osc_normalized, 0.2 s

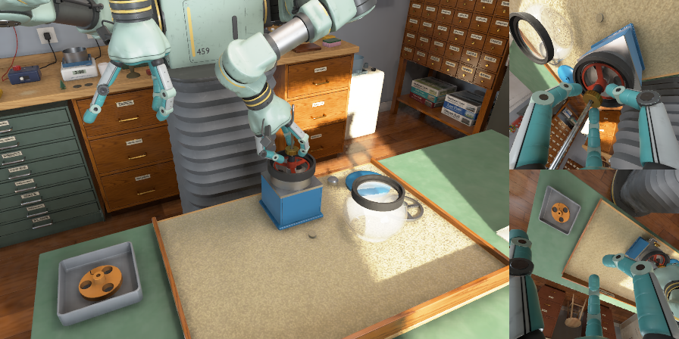R 497 -223 1136, 0 0 -100, -6 100 0, 82, tips 0 -101 137, 20 12 146, -20 11 146. L 456 60 970, -4 46 -88, 7 -88 -47, 42, tips 0 29 146, 25 -15 147, -25 -15 146. Base. Camera 1120 -246 1393, -80 26 -55, 33 94 -3

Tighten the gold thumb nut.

[0.000, 0.000, 0.000, 0.000, 0.000, 0.000, -0.16, 0.000, 0.000, 0.000, 0.000, 0.000, 0.000, 0.000, 0.000, 0.000, 0.006, 0.003, 0.000, 0.000, -0.001, 0.501, 0.41, 0.000, 0.000, 0.000, 0.000, 0.000, 0.000, 0.000, 0.000, 0.000, 0.000, 0.000, 0.000]
